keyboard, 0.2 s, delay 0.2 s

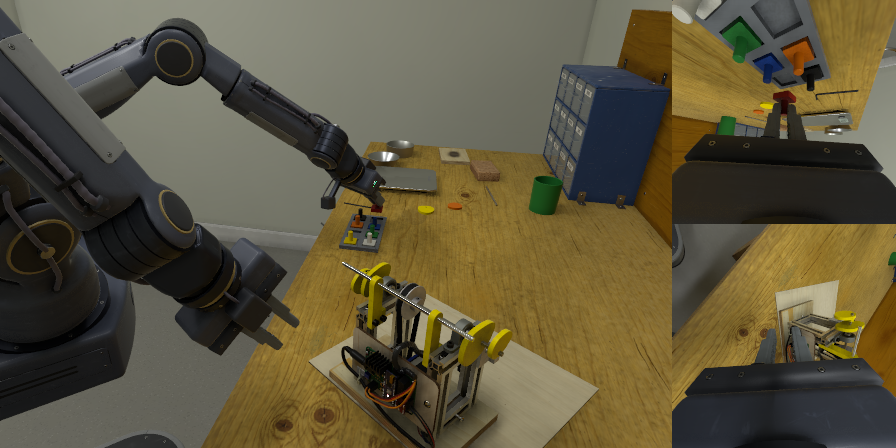R -63 364 449, 46 79 40, 60 -61 52, 22. L 100 426 996, 51 71 49, -69 0 72, 9. Camera 1308, 1 44 90, 100 -1 0

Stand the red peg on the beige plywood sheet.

R> d10 f6 s9 i3 l4 L> d3 r11 s21 e4 x9
